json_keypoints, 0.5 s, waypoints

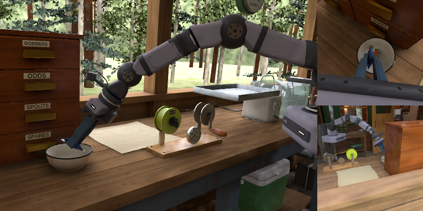R 779 -11 90, 60 -3 -80, -24 -96 -14, 17. Camera 484 834 398, 5 -98 -20, -100 -7 6
{"arm": {"points": [707.9, -8.2, 186.4, 783.8, 6.4, 92.7, 775.1, -29.1, 87.4]}}

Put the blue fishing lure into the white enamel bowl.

{"arm": {"points": [726.9, -7.4, 146.1, 805.3, 14.7, 54.1, 792.8, -36.2, 46.4]}}
